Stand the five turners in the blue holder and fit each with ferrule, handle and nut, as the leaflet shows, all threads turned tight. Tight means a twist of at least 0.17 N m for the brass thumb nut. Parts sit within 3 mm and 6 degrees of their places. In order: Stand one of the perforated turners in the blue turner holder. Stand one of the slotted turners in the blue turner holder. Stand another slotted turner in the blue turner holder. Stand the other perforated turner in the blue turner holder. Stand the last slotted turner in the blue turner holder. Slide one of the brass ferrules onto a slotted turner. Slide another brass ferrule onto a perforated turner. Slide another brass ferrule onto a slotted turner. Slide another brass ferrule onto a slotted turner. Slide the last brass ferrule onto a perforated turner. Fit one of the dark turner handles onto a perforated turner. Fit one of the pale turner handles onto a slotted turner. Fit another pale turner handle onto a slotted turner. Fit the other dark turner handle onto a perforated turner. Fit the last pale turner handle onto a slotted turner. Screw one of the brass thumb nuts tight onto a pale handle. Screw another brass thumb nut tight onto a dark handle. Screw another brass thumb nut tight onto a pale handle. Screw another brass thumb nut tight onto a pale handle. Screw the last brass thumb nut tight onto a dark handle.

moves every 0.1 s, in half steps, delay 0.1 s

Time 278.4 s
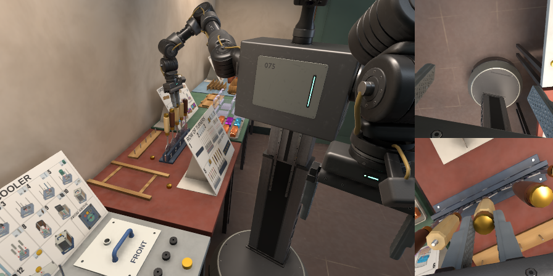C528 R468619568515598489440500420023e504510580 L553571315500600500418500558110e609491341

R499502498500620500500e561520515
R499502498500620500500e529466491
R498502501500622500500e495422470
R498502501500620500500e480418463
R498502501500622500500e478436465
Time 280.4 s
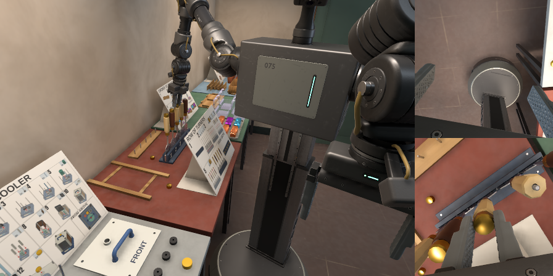C528 R467619568486598512563500578023e486488561 L553571315500600500418500558110e609491341

hold
hold
hold
R502500499
R502500499501476497500
R500500500507434491500
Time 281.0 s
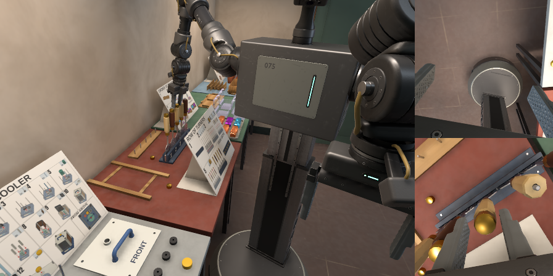C528 R467619568486598512563499578036e486488561 L553571315500600500418500558110e609491341

R500500500512400487500
R500500500514390486500
R500500500511388485500
R500500500511386485500
R500500500510386486500
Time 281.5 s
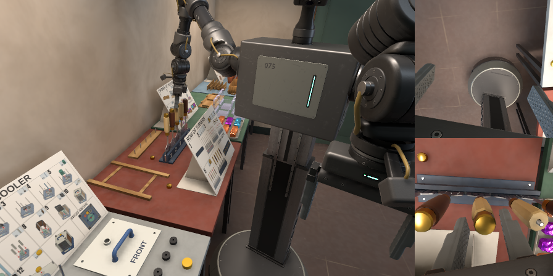C528 R467619568488599510490489599036e485488560 L553571315500600500418500558110e609491341

R502500499510388488500
R503500501510386488500
R502500499510386488500
R500500500508386488500
R500500500507386489500
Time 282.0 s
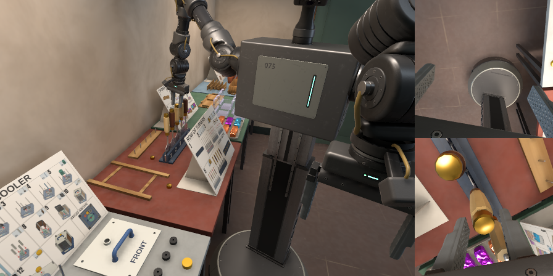C528 R467619568490599508411488543036e484488559 L553571315500600500418500558110e609491341

R500500500507386489500
R500500500507388491500
R500500500507388491500
R500500500505386492500
R500500500505386492500
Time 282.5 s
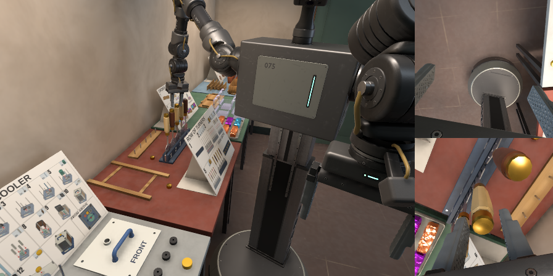C528 R467619568493600505415497448036e481488558 L553571315500600500418500558110e609491341

R501500502505386492500
R502500499504386492500
R502500499504386492500
R500500500502386493500
R500500500502386493500
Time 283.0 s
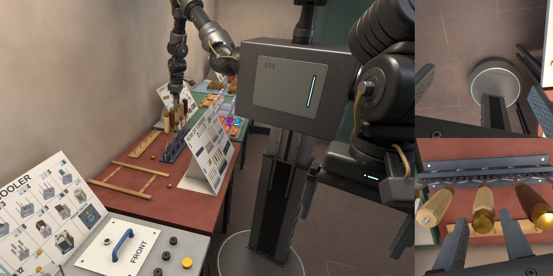C528 R467620568496600504498504400036e478488556 L553571315500600500418500558110e609491341

R500500500502386495500
R500500500502384495500
R500500500500384496500
R500500500499386496500
R502500499499386496500
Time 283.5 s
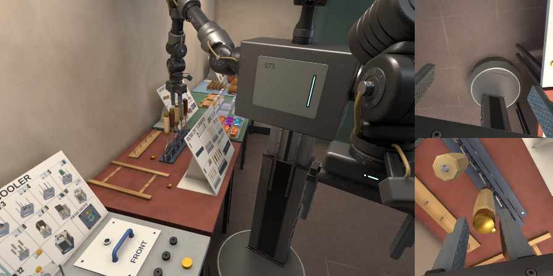C528 R467620568498600502583503445036e475488554 L553571315500600500418500558110e609491341

R500498500499386496500
R500498500499410496464
R500500500499452498500
hold
hold
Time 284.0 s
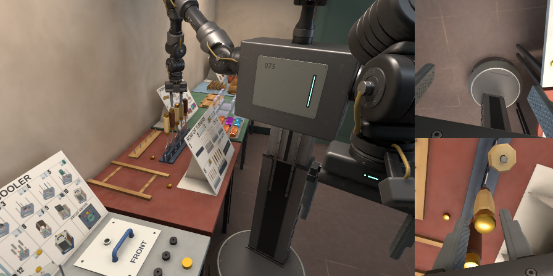C528 R467620568500600500598500522036e473489552 L553571315500600500418500558110e609491341

hold
hold
R500500500500526500500
R500500500500570500500
R500500500500604500500
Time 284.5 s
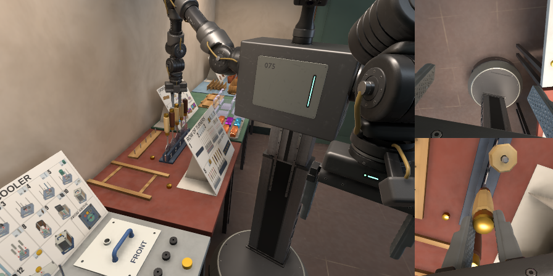C528 R467620568500600500599500517023e473489552 L553571315500600500418500558110e609491341

R502500499500618500500
R502500499500620500500
R500500500500622500500
R500500500500620500500
R500500500500622500500
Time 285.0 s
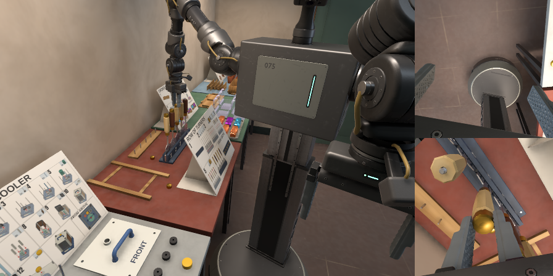C528 R467620568500600500569500427023e475488554 L553571315500600500418500558110e609491341

R502500499500622500500
R500500500498620501500
R499500498498620501500
R499500498498620501500
R499500498500622500500
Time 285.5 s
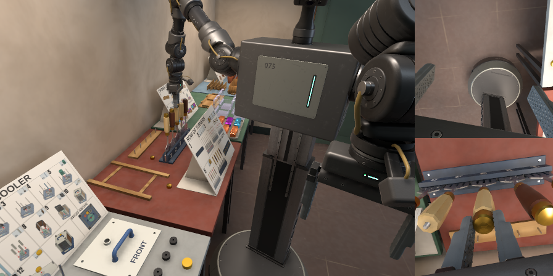C528 R467620568500600500470500405023e478489556 L553571315500600500418500558110e609491341

R500500500500620500500
R500500500500622500500
R500500500498620501500
R500500500498622501500
R500500500500622500500
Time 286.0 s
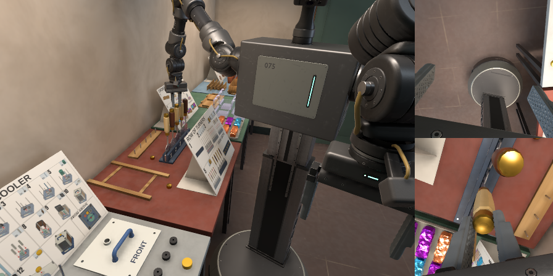C528 R467620568500600500402500479023e481489559 L553571315500600500418500558110e609491341

R500500500500620500500
R499500498501620502500
R500500500501622502500
R500500500500622500500
R500500500500622500500
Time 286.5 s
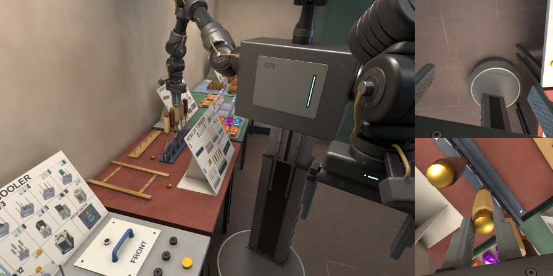C528 R467620568500600500434500575023e485489561 L553571315500600500418500558110e609491341

R500500500500620500500
R500500500500620500500
R500500500500622500500
R500500500500594500500
R500500500500550500500
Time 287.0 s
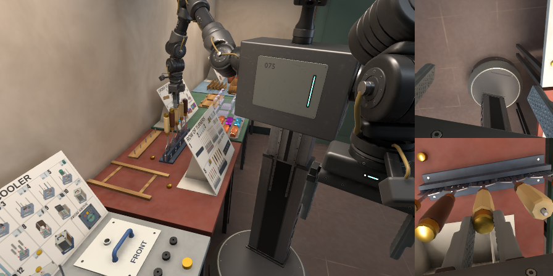C528 R467620568500600500533500595023e487490563 L553571315500600500418500558110e609491341

hold
R500500500500502500500
hold
R500500500500500500510
R500500500500500500508
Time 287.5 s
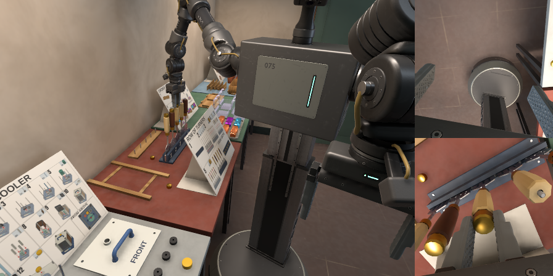C528 R467620568500600500553500585023e488490563 L553571315500600500418500558110e609491341

hold
hold
R500500500500492500500
R502500499500454500500
R502500499500410500500
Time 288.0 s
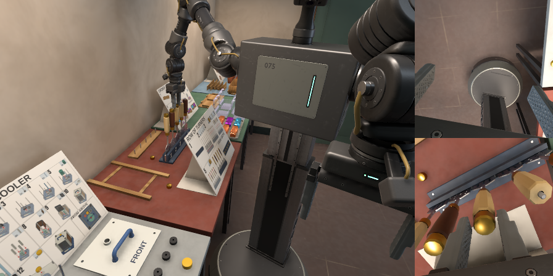C528 R467620568500600500549500587031e488490563 L553571315500600500418500558110e609491341

R500500500500386500500
R500500500500380500500
R500500500500378500500
R500500500500378500500
R500498500500378500500
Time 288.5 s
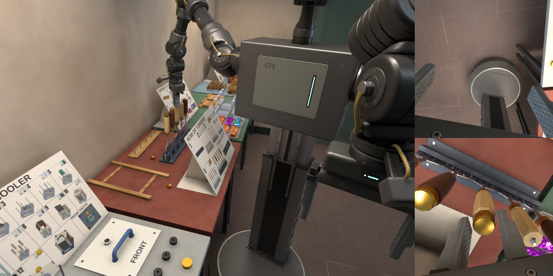C528 R467620568500600500453500588031e485490562 L553571315500600500418500558110e609491341

R500498500500380500500
R502500499500380500500
R502500499500380500500
R500500500500378500500
R500500500500380500500
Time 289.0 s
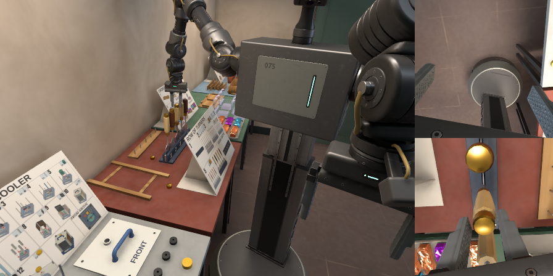C528 R467620568500600499400500503031e482489559 L553571315500600500418500558110e609491341

R500500500500380500500
R500500500500378500500
R500500500500380500500
R500500500500380500500
R500500500500380500500
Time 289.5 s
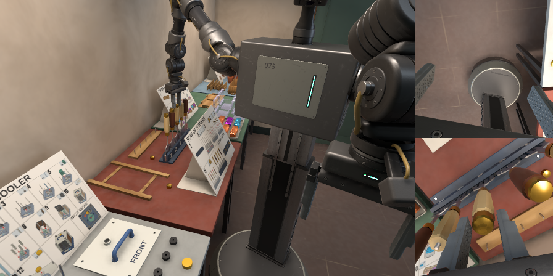C528 R467620568501600500449500414031e479489557 L553571315500600500418500558110e609491341

R500498500500380500500e496498495
R500498500500378500500
R500500500500378500500
R503500501500380500500
R500500500500380500500
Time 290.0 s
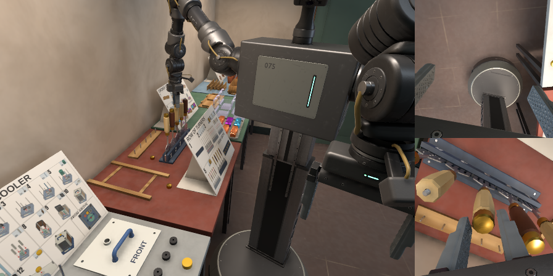C528 R467620568501600500549500413031e476489555 L553571315500600500418500558110e609491342

R500500500500378500500
R500500500500380500500
R502500499500378500500
R502500499499386498469
R500500500499426498500
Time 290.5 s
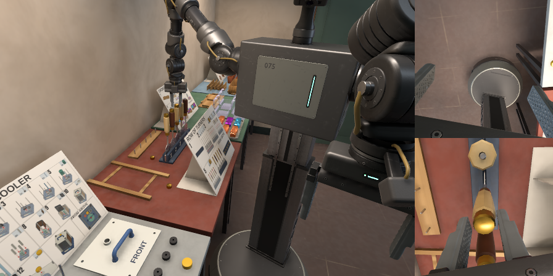C528 R467620568500600501600500500031e473489553 L553571315500600500418500558110e609491342

hold
hold
R500500500501508502500
R500500500501548502500
R500500500500590500500
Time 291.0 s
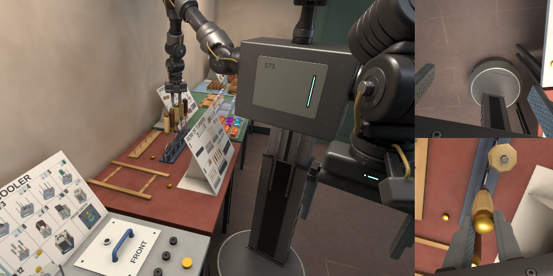C528 R467620568500600501598500518023e472489552 L553571315500600500418500558110e609491342

R500500500498614501500
R500500500499620503500
R500500500501620502500
R500500500500622500500
R500500500500620500500
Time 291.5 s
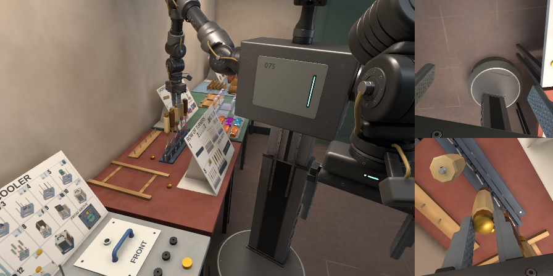C528 R467620568500600500569500427023e475489554 L553571315500600500418500558110e609491341

R500500500500620500500
R500500500500622500500
R500500500500620500500
R500500500500620500500
R500500500500622500500
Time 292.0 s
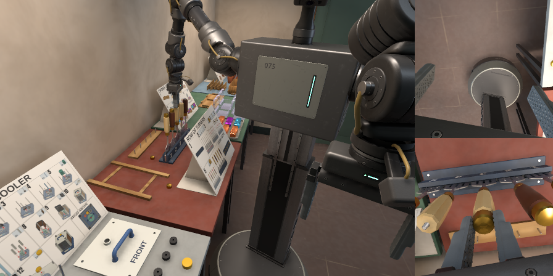C528 R467620568500600500470500404023e478489556 L553571315500600500418500558110e609491342

R500500500500622500500
R500500500500622500500
R499500498501622502500
R499500498501620502500
R500500500501620502500
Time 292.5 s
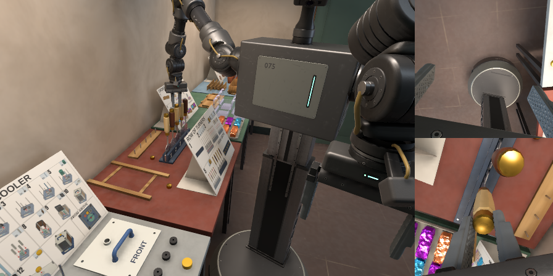C528 R467620568500600500402500479023e481489558 L553571315500600500418500558110e609491342

R500500500498620501500
R500500500498620501500
R500500500500622500500
R500500500500620500500
R500500500500622500500
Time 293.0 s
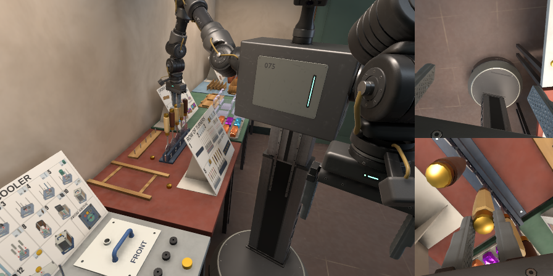C528 R467620568500600500434500575023e484490561 L553571315500600500418500558110e609491342

R500500500500622500500
R500500500500622500500
R500500500500622500500
R500500500500614500500
R500500500500572500500
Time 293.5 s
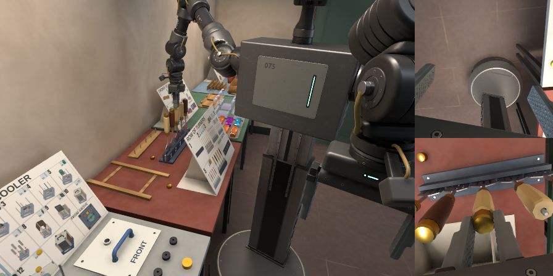C528 R467620568500600500533500595023e487490563 L553571315500600500418500558110e609491342

R500500500500530500500
hold
hold
R500500500500500500510
R500500500500500500508
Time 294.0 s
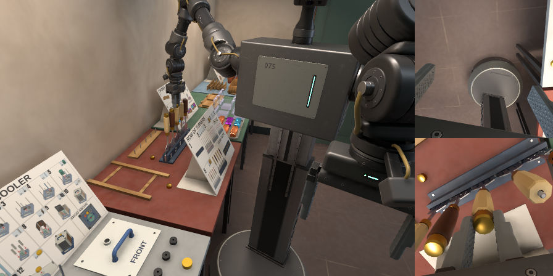C528 R467620568500600500553500585023e488491564 L553571315500600500418500558110e609491342

hold
hold
R502500499500492500500
R502500499500454500500
R500500500500410500500
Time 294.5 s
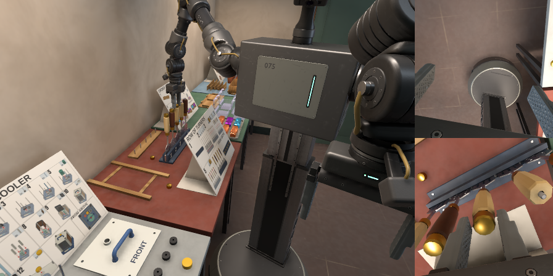C528 R467620568500600500549500587031e488491564 L553571315500600500418500558110e609491342

R500500500500386500500
R500500500500380500500
R500500500500380500500
R500500500500378500500
R500500500500378500500
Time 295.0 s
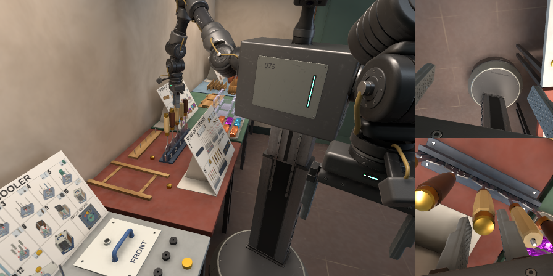C528 R467620568500600500453500588031e485490562 L553571315500600500418500558110e609491342

R502500499500380500500
R500500500500380500500
R500500500500380500500
R500498500500378500500
R500498500500378500500
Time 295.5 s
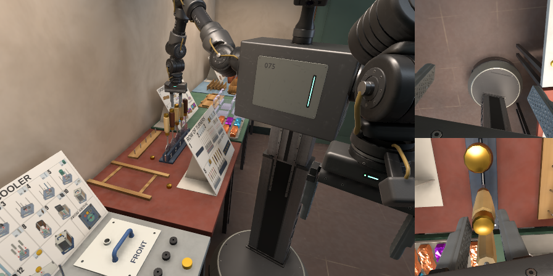C528 R467620568500600500400500502031e482489560 L553571315500600500418500558110e609491342

R500500500500380500500
R500500500500380500500
R502500499500380500500
R500500500500380500500
R500500500500378500500
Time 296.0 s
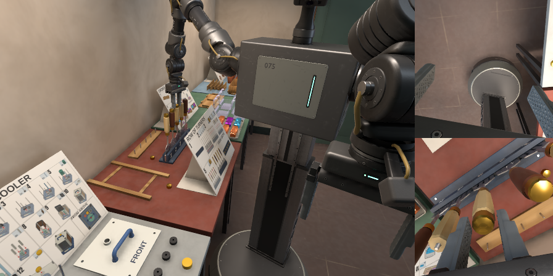C528 R467620568500600500448500414031e479489557 L553571315500600500418500558110e609491342

R500500500500378500500e494500496
R500500500500378500500
R500500500500380500500
R503500501500380500500
R502500499500380500500
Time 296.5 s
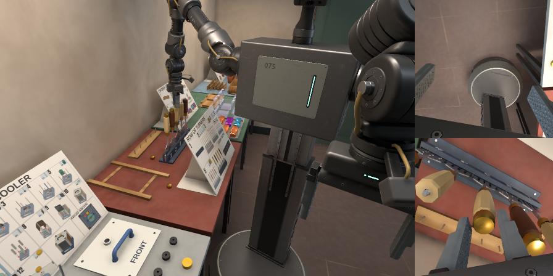C528 R467620568501600500550500413031e476489555 L553571315500600500418500558110e609491342

R500500500500380500500
R500498500500378500500
R500498500500380500500
R500500500499388498469
R500500500499426498500
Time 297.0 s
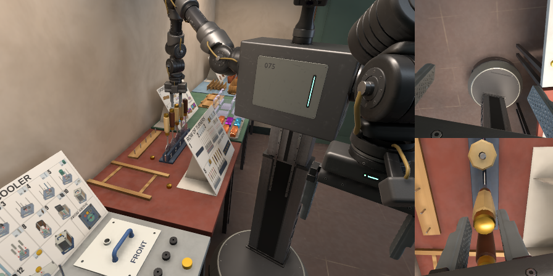C528 R467620568500600501600500500031e473489553 L553571315500600500418500558110e609491342

R500500500
hold
R502500499500508500500
R502500499500546500500
R500500500500590500500
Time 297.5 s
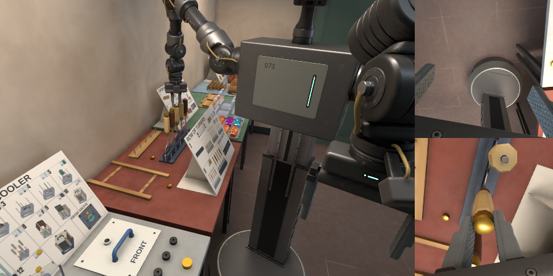C528 R467620568500600500598500518023e472489552 L553571315500600500418500558110e609491342

R500500500500616500500
R500500500500622500500
R500500500501620502500
R500500500501622502500
R500500500501622502500
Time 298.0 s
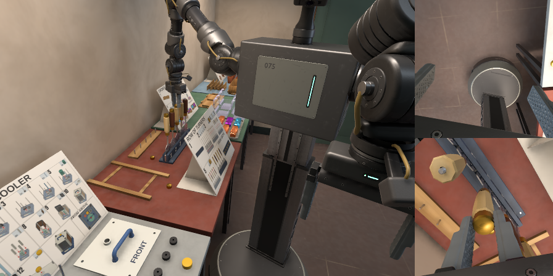C528 R467620568501600500569500427023e474489554 L553571315500600500418500558110e609491342

R500500500500620500500
R500500500500620500500
R500500500500620500500
R500500500501622502500
R500500500501622502500
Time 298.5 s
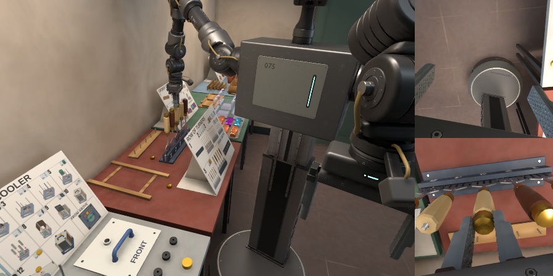C528 R467620568501600500470500405023e477489556 L553571315500600500418500558110e609491342

R500500500500620500500
R500500500500622500500
R500500500500620500500
R500500500500622500500
R500500500500620500500
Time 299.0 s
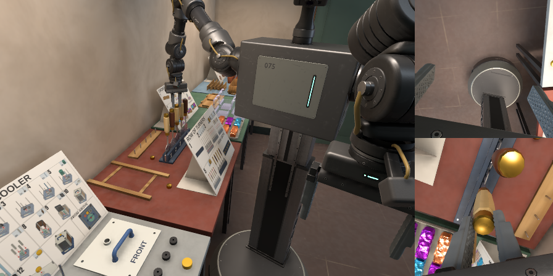C528 R467620568500600500402500479023e481489558 L553571315500600500418500558110e609491342

R500500500501622502500
R500500500501622502500
R498500501501622502500
R498500501500620500500
R498500501501620502500
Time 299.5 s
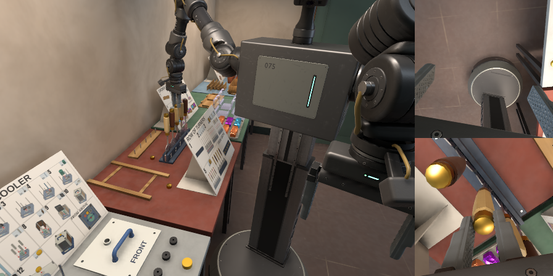C528 R467620568500600500434500575023e484490561 L553571315500600500418500558110e609491342

R500500500501622502500
R500500500501622502500
R500500500500620500500
R500500500500614500500
R500500500500574500500
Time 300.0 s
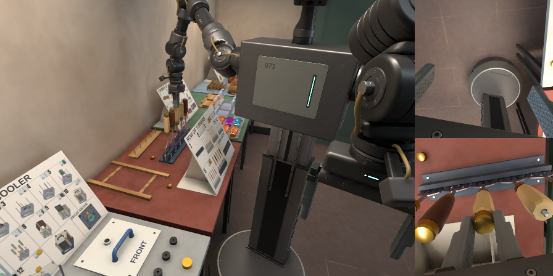C528 R467620568500600501532499595023e487491563 L553571315500600500418500558110e609491342

R500500500500530500500
hold
hold
R502500499499500503510
R502500499499500503508
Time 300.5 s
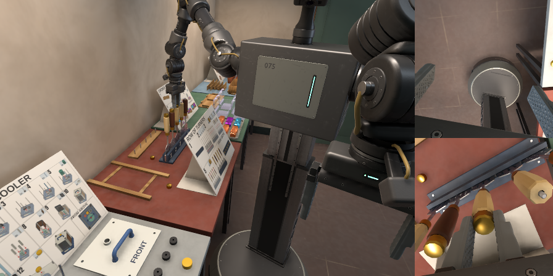C528 R467620568500600501553499585023e487491563 L553571315500600500418500558110e609491342

R500500500500500500500
hold
R500500500500492500500
R500500500500454500500
R500500500500410500500
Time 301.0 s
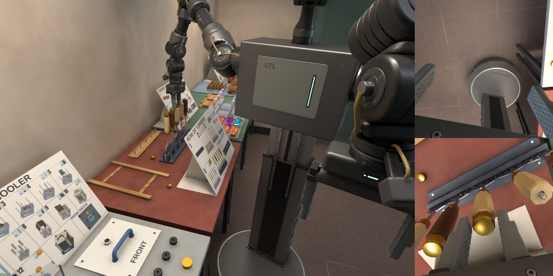C528 R467620568500600500549500587031e488491564 L553571315500600500418500558110e609491342

R500500500500384500500
R502500499500380500500
R500500500500378500500
R500500500500378500500
R500500500500380500500
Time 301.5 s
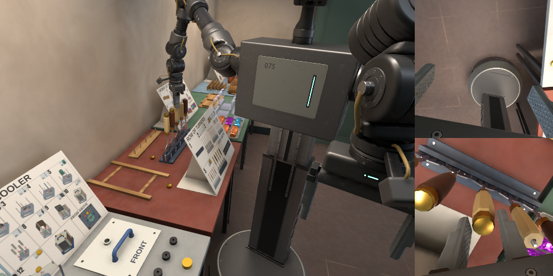C528 R467621568499600500453500588031e485490562 L553571315500600500418500558110e609491342

R503500501500380500500
R500500500500378500500
R500500500502378499500e492498495
R500500500500380500500
R500500500500380500500
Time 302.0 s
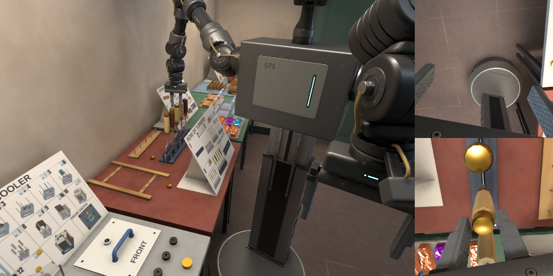C528 R467621568500600500400500502031e482490560 L553571315500600500418500558110e609491342

R500500500500380500500
R500498500500380500500
R500498500500380500500
R500500500500380500500
R500500500500378500500
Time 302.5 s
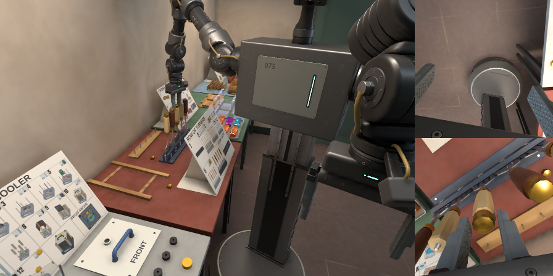C528 R467620568501600500448500414031e479489558 L553571315500600500418500558110e609491341

R500500500500378500500
R500500500500380500500
R502500499500380500500
R502500499500378500500
R500500500498378501500
